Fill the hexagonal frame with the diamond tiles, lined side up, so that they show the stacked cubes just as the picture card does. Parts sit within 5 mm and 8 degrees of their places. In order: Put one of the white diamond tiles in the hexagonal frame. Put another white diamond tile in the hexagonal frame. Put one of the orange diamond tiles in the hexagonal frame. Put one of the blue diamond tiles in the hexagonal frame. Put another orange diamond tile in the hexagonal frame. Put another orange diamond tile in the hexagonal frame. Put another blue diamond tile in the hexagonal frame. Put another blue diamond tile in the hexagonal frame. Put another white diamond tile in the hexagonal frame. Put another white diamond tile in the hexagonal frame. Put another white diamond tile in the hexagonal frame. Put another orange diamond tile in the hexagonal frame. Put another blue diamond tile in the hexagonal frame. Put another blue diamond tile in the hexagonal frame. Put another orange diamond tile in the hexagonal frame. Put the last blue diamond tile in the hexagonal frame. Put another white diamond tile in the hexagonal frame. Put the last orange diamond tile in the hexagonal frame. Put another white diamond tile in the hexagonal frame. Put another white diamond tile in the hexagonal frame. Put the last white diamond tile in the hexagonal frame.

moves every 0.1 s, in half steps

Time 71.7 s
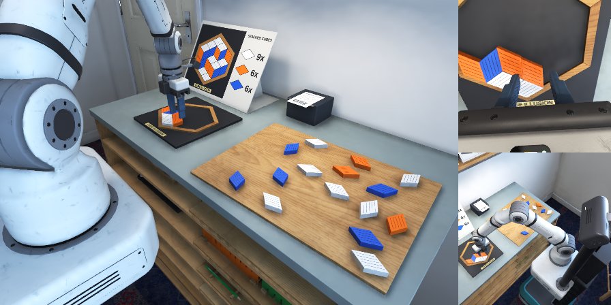C532 R460604470500600500565499424045e450477408

R559474471500492500500
R581486460500488500500
R593492455500486500500
R596496451500484500500
R596498451500484500500
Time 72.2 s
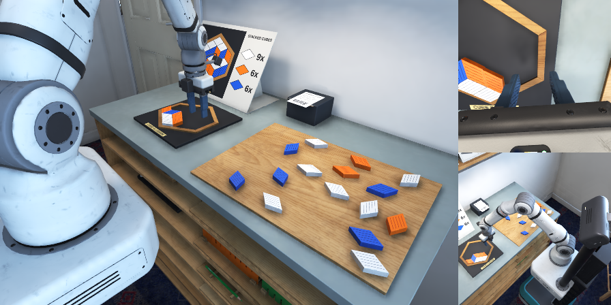C532 R479600460500600500572500431045e461472401

R596500453500484500500
R598500454498482498500
R600500452498480498500
R598500450500480500500
R598500450500482500500
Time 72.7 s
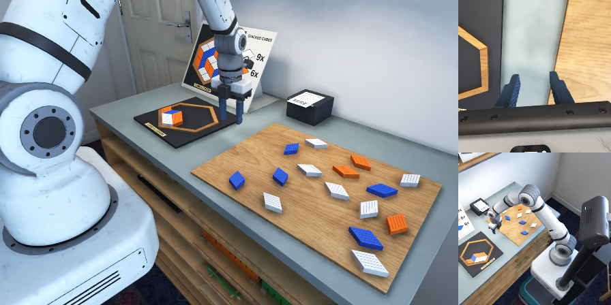C532 R505600447500600500583500444045e475472394

R598498452500482498500
R597498454500482498500
R594500453500484498500
R591502456500486498500
R583504457500488500500
